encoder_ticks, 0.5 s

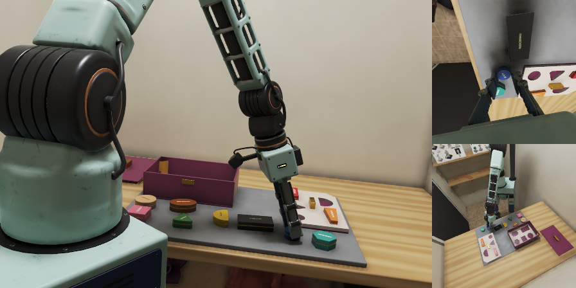R joints -25 39 -26 118 4 13 45, 524 -39 46, 25 -23 -94, 68 73 0, 35. Torso joints 380. Camera -179 -395 397, 75 62 -24, 65 -76 7
1766,2487,1757,3389,2094,2194,2561,35,380

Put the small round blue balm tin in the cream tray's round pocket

1772,2468,1763,3369,2080,2223,2538,24,380
